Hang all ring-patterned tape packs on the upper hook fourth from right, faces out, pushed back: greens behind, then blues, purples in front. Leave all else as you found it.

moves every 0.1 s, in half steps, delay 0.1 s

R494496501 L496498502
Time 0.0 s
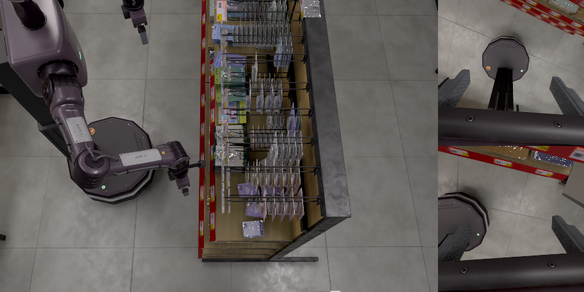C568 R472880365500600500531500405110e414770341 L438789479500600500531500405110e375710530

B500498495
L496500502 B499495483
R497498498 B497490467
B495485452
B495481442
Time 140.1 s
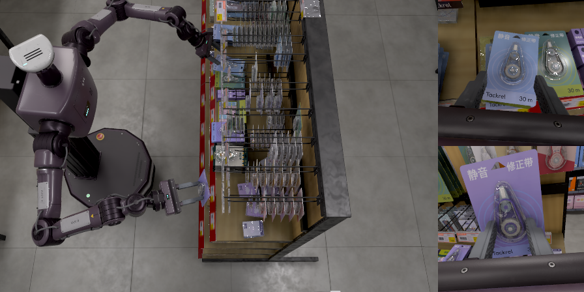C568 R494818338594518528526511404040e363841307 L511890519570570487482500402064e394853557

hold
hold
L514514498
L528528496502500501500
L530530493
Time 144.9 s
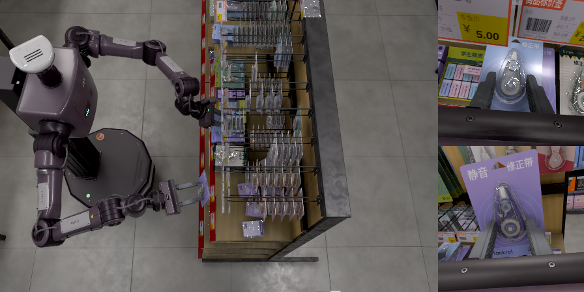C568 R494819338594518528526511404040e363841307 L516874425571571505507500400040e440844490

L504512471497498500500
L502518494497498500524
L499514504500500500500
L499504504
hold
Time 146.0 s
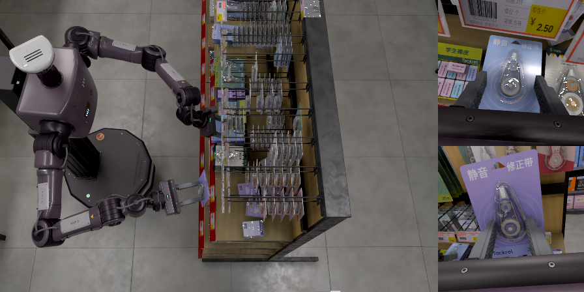C568 R494819338594518528526511404040e363841307 L516876421571571505508500400064e439846486

L473472493498504499500e467584461
L477484528502500501500e450608463
L482502578502498504500e446602489
L487512605499500504500e452584521
L493518614500502503500e457566541
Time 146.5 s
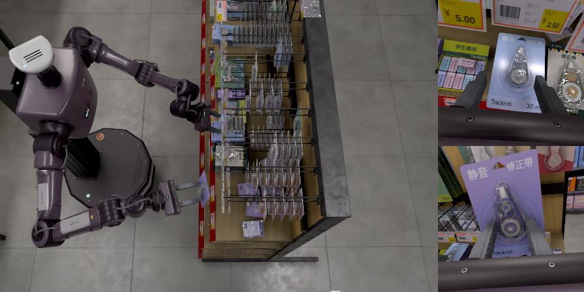C568 R494819338594518528526511404040e363841306 L510873433569572503506499400064e426871481

L495518614502502504500e465554544
L499518609502502504500e465544541
L501518606499502504500e467536538
L500516607499502504500e469532532
L499516609500502503500e468526526
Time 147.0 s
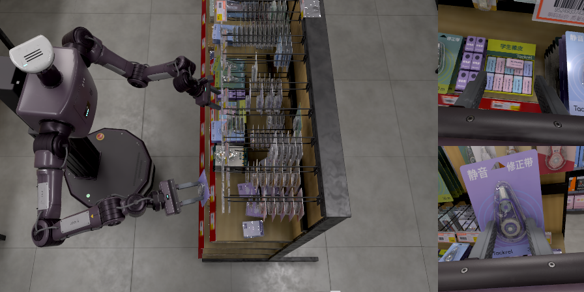C568 R494819338594518528526511404040e363841307 L511878460566575502504499400064e415884489

L499518609500502503500e476520519
L502522608501502506500e486512509
L504528605500502510500e498502503
L508534590499502514500e509490504
L510534567501500516500e517484510
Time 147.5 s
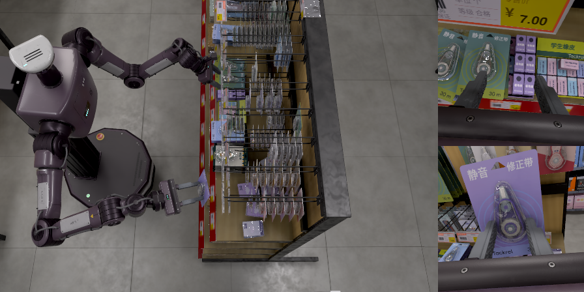C568 R494818338594518528526511404040e363841307 L512885489561579500501499400064e412887490

L506524542502500511500
L501510518501500506500
hold
hold
L496498502
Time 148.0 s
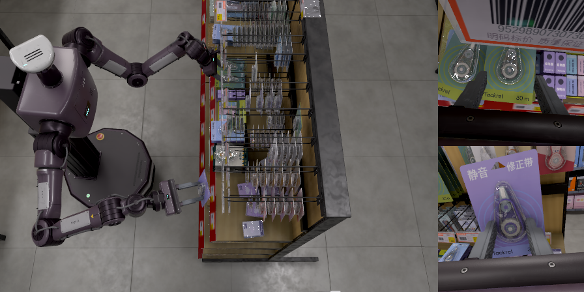C568 R494819338594518528526511404040e363841307 L514890496555584500501499400064e414885491

L505508504
L518524503
L524534505
L521534505
L518528503
